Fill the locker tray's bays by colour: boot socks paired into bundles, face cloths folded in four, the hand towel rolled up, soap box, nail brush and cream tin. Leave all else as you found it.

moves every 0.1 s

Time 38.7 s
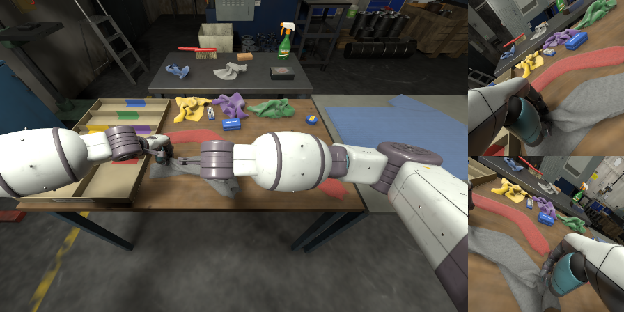C550 R493635341500600499528501596000t522557649i531566652m506567652e600589313 L429646365500600500491500400003t523450649i530430651m506423652e340560268 E500550

Li500509498m500506499
Lt501489496
Lt501488496i499510497m500503500
Lt501486495i499512496m500504499
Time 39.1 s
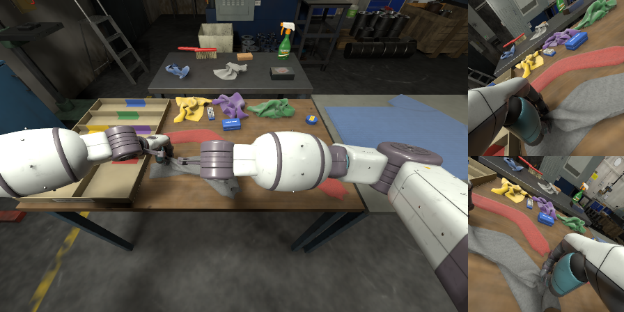C550 R493635341500600499528501596000t522557649i531566652m506567652e600589313 L429646365500600500491500400000t523449649i530429652m506428651e340560268 E500550

Lt501485495i499513496m500504499
Li500514496m500504500
Lt502484494i500515495m500503500
Lt502483493i499516494m500504499
hold
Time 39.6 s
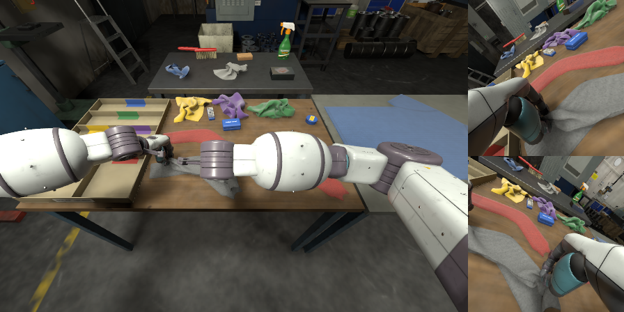C550 R493635341500600499528501596000t522557649i531566652m506567652e600589313 L429646365500600500491500400000t522449650i530430653m506432651e340560268 E500550

Lt502482493i499516494
hold
Li500517494m500503499
R500501500 L500498500t502481493m500504499
R499503500 L499494500
R499505499e499499501 L498490499i499518493
R498507498 L496487498t503480492m501505499
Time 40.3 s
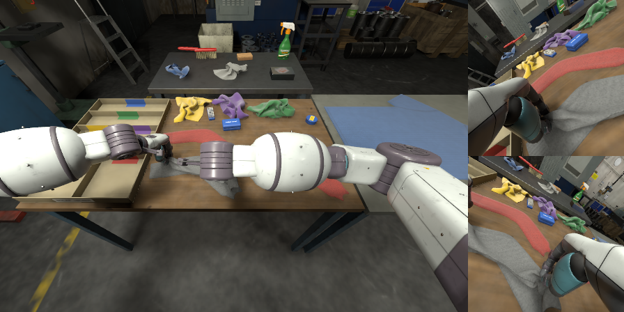C550 R492636341500600499528501596000t522557649i531566652m506567652e600589313 L429644365500600500491500400000t522449651i529430654m506433652e339559267 E500550

R499508498 L494488497
R499508499 L492492497i500519492
R499508499 L492496496t503479491
R499507499 L492499496
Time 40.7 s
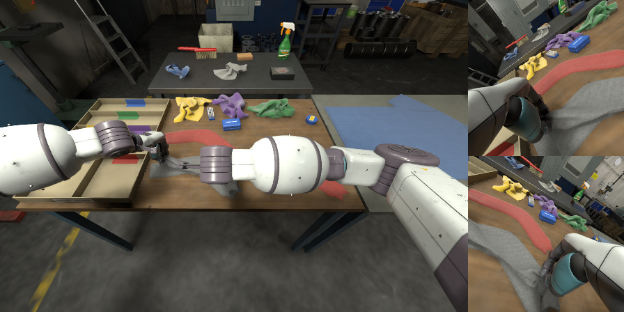C550 R492639341500600499528501596000t522557649i531566652m506567652e600590312 L426640364500600500491500400000t522449651i529430654m506434653e337557264 E500550

R499507498 L492500495
R500507499 L491501493
R499507499 L490501491
R499506499 L489503489
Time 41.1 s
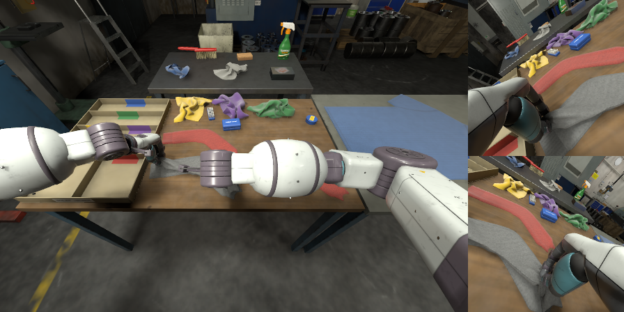C550 R492642340500600499528501596000t522557649i531566652m506567652e600592311 L422641361500600500491500400000t522449651i529430654m506434653e336556260 E500550

R499505499 L489504490
R499504499 L490505492
L494504495
hold
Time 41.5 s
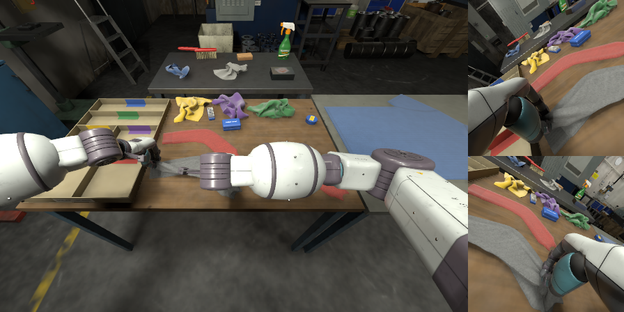C550 R491644340500600499528501596000t522557649i531566652m506567652e599593311 L419642358500600500491500400000t522449651i529430654m506434653e334555256 E500550

R500500500
hold
hold
R500503500 L500504500
R500505500 L501507500
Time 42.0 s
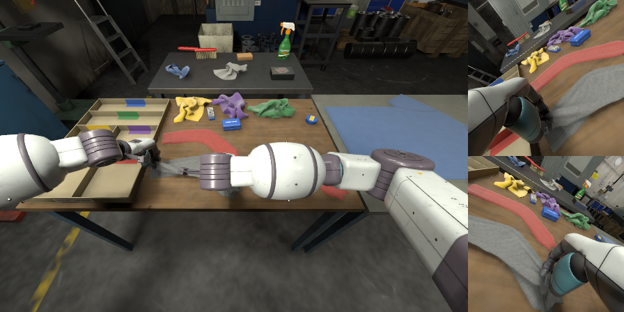C550 R491644340500600499528501596000t522557649i531566652m506567652e599593311 L419643358500600500491500400000t522449651i529430654m506434653e334555256 E500550

R500506500 L501509499
R500504500 L501507499i500519493
R500503499t501508497i499493497m500498499e500498501 L501505499t502486495i500514495m500502499
Rt500495501i499501500m500503500 L500503500t500498499i500504498m500497500
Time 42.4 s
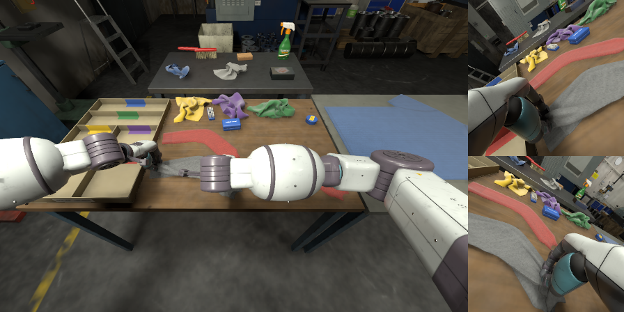C550 R491646340500600499528501596000t522557649i530566653m506567653e599594311 L419646357500600500491500400000t522449651i530431655m506434653e334557257 E500550

Rt499486504i500507502m500507502 Lt499507502i499497500m499493502
Rt499484504i500507502m500507502 Lt499509502i499496500m499493502
Rt500489503 Lt499509502i500496500
Rt500496501 Lt500504501i500496500m500498500
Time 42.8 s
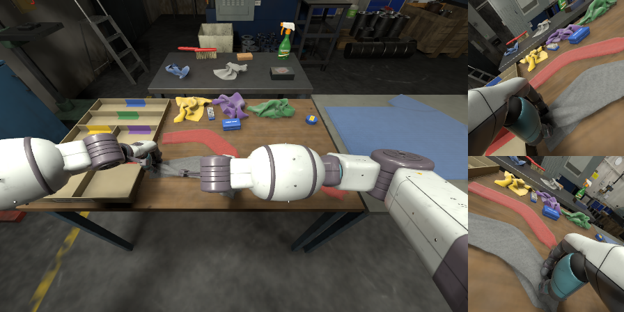C550 R491646339500600499528501596011t521542653i530573654m506574654e599593311 L419646357500600500491500400011t521458653i530427654m505426655e334557257 E500550

R500501500t500496500i499506500m500504500 L500501500t500504500i500495500m500496500
Rt500494500i499509500m500506500 Lt500505500i500495500m500495500
Ri499509500 Lt500504500
Ri500507500
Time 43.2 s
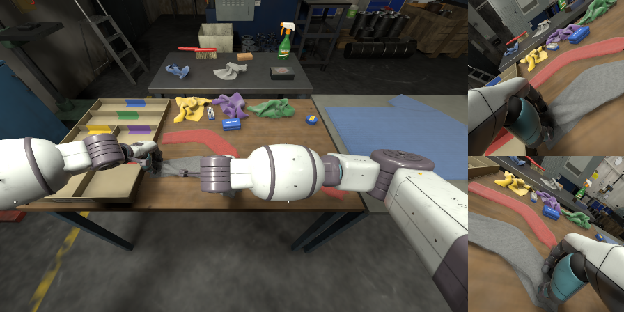C550 R491646339500600499528501596022t521537653i529581654m506579654e599593311 L419646357500600500491500400020t521463653i530422654m505422655e334557257 E500550

Li500498501
Rt500498500i500503501m500502501 Lt500501500i500498501m500498500
Rt500495500i500506501m500505500 Lt500505500i500494501m500495500
Rt500494500i500508500m500506500 Lt500506500i500492500m500494500
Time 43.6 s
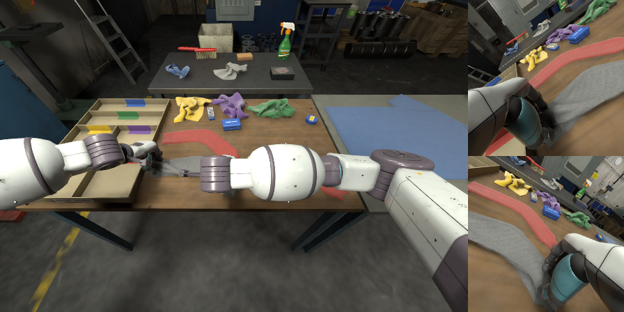C550 R491646339500600499528501596030t521534653i529586655m506583654e599593311 L419646357500600500491500400027t521465653i530418655m505418655e334557257 E500550

R500501501 Li500493500
Ri501504500 Li500495499
hold
Rt500498500i501502501m500502500 Lt501501500m500499500
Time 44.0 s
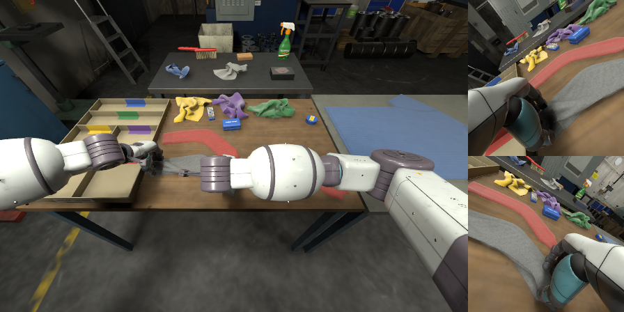C550 R491646340500600499528501596037t521531653i530590654m506586654e599593311 L419646357500600500491500400035t521469653i530412654m505415655e334557257 E500550

Rt500494500i500505500m500506500 Lt501505500i500496500m500496500
R501501500t500493500i500507500m501508500 Lt500506500i500497501m500495500
Rm501507500
Rm500505500 Lt500502500i500500501
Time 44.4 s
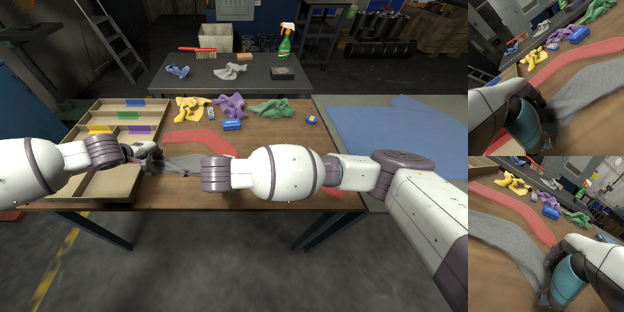C550 R491646340500600499528501596050t521524653i530596654m506594654e599593311 L419646357500600500491500400044t521474653i530409655m505411655e334557257 E500550

Ri500501500 Li500501500
Rm500501500
Ri499499500m500499500
Ri499498500
Rm500498500 Li500500499
Ri500498500
Ri500498501m500498500
Ri500498501
Ri500498500 Li500500501
Ri500498500
Ri500498500
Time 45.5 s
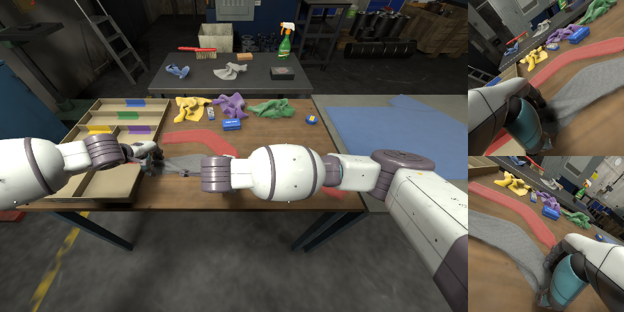C550 R491646340500600499528501596049t521523653i530593655m506592654e599593311 L419646357500600500491500400044t521474653i530410655m505410655e334557257 E500550

Ri500498500
R500496499 L500496500
R499489499 L500489500
R499481499i500499499 L500480500e498490498
R499474498i500501499 L501473500e497487498
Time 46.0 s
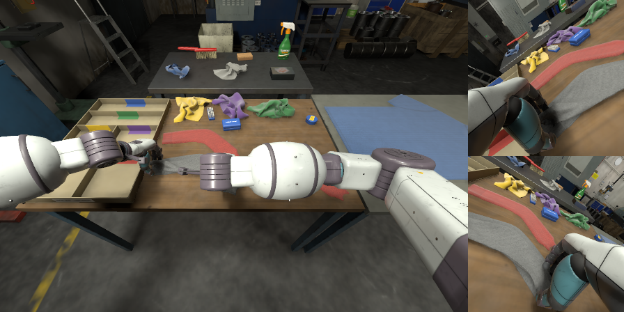C550 R491643339500600499528501596048t521523653i530591655m506592654e599592311 L419642357500600500491500400044t521474653i530410655m505410655e334555256 E500550

R499471501i500501500 L502471504
R499475507e498487508 L502475509
R500480519e499484508 L501478519
R500484529e500484507 L500482528
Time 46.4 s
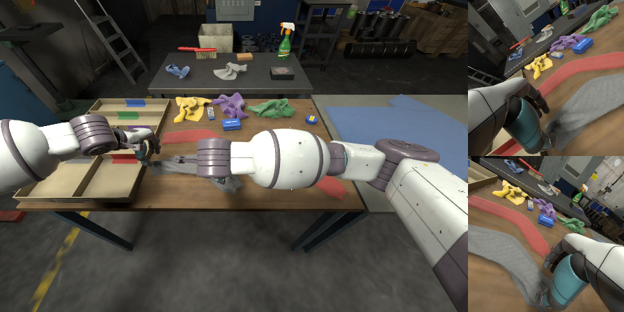C550 R491632343500600499528501596048t521523653i530592655m506592654e599587315 L419632361500600500491500400044t521474653i530410655m505410655e334552258 E500550

R501489534e500488506 L500487535
R501490536e499488506 L500490538
R501495533i500501500e499491504 L502495536500502500500t500501500i500499500m500499500
R501497530e499493503 L504497534500504500500
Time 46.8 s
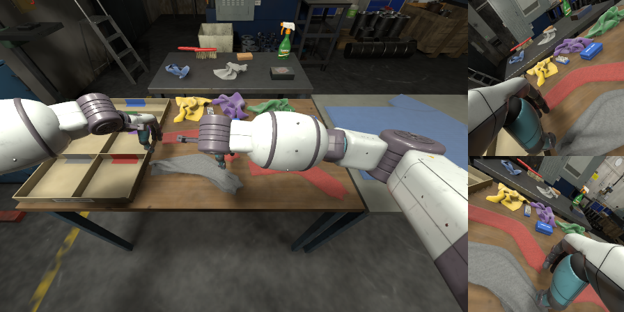C550 R491628356500600498528501596048t521523653i530592655m506592654e598582317 L420627375500600499490500401044t521474653i530410655m505410655e338552267 E500550

R500499529m500501500e498495503 L504499532500505500500m500498500
R500502528e497497503 L505502531501506500500
R498502529t501499500i500501500e495496503 L504502532501506500500t500501500i500499500
R498503529e494497504 L503503532501506500500
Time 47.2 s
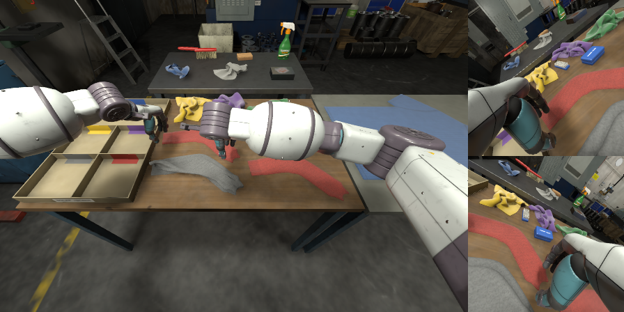C550 R491628366500600498528501596049t521523653i530593655m506593654e597581318 L421628386500600499483499401046t521475653i530409655m505408655e343553276 E500550

R497504529502500500500i500501500m500501500e493498504 L503504533501506500500t500502500i500498500m501499500
R497507529t500499500e492499504 L504508534500506500500
R496505527e491498504 L504507532501505501500m500499500
R497506522e493500503 L503507524501504501500
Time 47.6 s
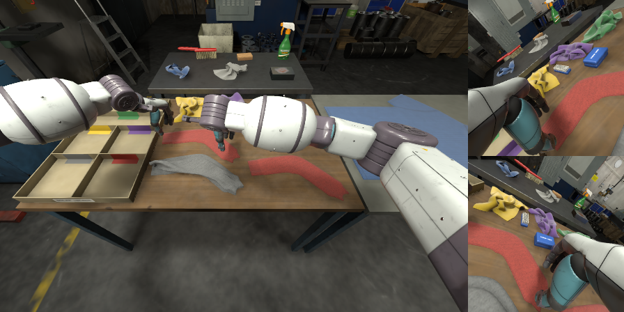C550 R490631379501600499528500596051t521522653i530594655m506594654e593580320 L423630401500600499474499403049t521477653i530407655m506407655e349554286 E500550

R499504514e496501501 L501505514501503500500
R500501506e499500500 L501501506
hold
hold
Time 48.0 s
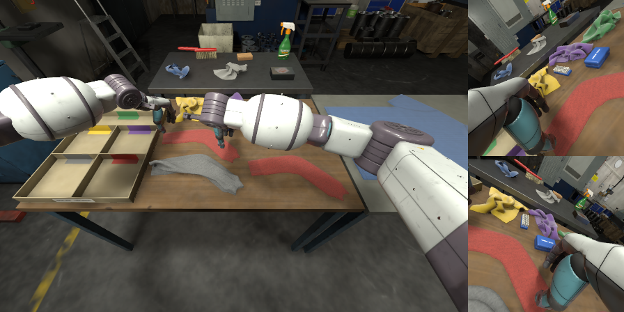C550 R490632383500600500528500596051t521522653i530594655m506594654e592580321 L424632405500600500471500404049t521477653i530407655m506407655e351555288 E500550

hold
hold
R500505500 L499505500
R500510500 L500510500
